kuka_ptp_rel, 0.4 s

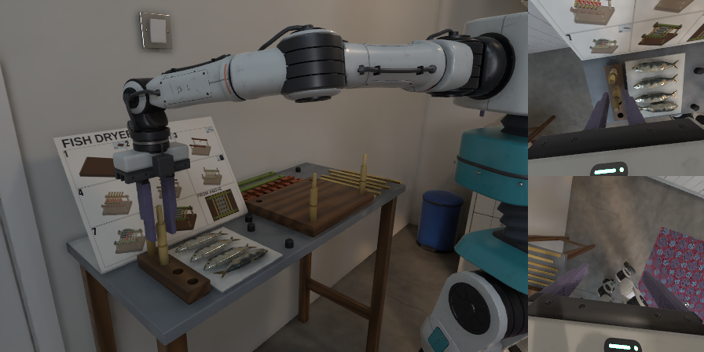R joints 102 66 -79 126 -73 105 -68, 340 -271 263, 0 0 -100, -77 -64 0, 128. L joints 86 109 -98 64 96 -80 -13, 166 764 100, 0 0 -100, 52 -85 0, 32. Torso joints 381. Base. Camera -481 731 412, 92 -25 -31, -27 -96 0

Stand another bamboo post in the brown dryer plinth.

L: PTP_REL {A1 -0.01, A2 0.03, A3 0.05, A4 0.02, A5 -0.01, A6 -0.05, A7 0.01}
L: GRIP(0.4)
